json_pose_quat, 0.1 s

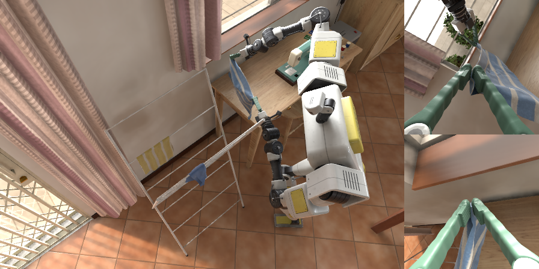R 550 -689 1015, 67 -31 -68, -61 -74 -27, 2. L 396 -333 1019, 37 -93 5, -30 -18 -94, 2. Camera 554 772 2408, 8 -51 -85, -99 -10 -4
{"right": {"position": [0.550, -0.689, 1.015], "rotation": [0.012, 0.843, -0.358, 0.401], "gripper": 0.002}, "left": {"position": [0.396, -0.333, 1.019], "rotation": [0.012, -0.247, 0.642, -0.726], "gripper": 0.002}}

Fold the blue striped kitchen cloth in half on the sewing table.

{"right": {"gripper": 0.000}, "left": {"gripper": 0.000}}
